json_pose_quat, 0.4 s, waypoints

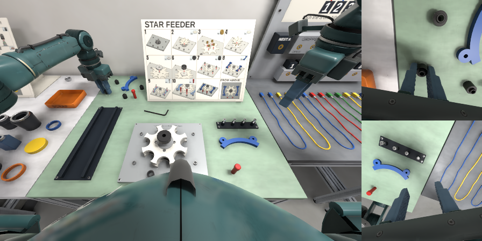R 373 -289 161, 1 1 -100, 58 -82 0, 49. L 606 349 15, 0 0 -100, -18 -98 0, 19. Base. Head 0 49. Camera 108 0 372, 66 0 -75, 0 -100 0
{"right": {"position": [0.373, -0.289, 0.161], "rotation": [0.002, -0.953, -0.302, -0.008], "gripper": 0.049}, "left": {"position": [0.606, 0.349, 0.015], "rotation": [0.002, -0.996, 0.091, -0.001], "gripper": 0.019}, "base": [0.000, 0.000, 0.000], "head": [0.001, 0.850]}

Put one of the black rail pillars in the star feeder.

{"left": {"position": [0.606, 0.349, 0.025], "gripper": 0.009}, "head": [-0.001, 0.848]}
